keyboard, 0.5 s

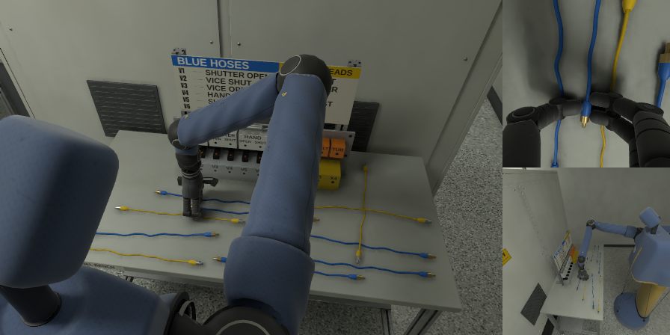R -194 1070 868, 0 100 0, -11 0 -99, 10, tips 0 -17 159, 15 14 160, -15 16 160. Base. Camera 1073, 0 71 71, 100 0 0

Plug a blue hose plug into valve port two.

> x10 thumb 0 9 -5 index 0 -8 -4 middle 0 -7 -4
